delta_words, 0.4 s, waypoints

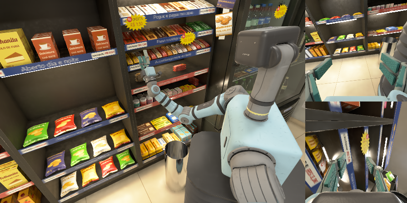R -74 292 961, -22 -70 68, 41 -70 -58, 57. L -17 839 199, -43 29 85, 90 13 41, 120. Camera 1560, -4 55 84, 100 6 0

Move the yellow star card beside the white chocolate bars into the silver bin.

R left 27 up 106 away 34 tipnear 7 ccw 1 tipleft 9 L right 0 tipaway 0
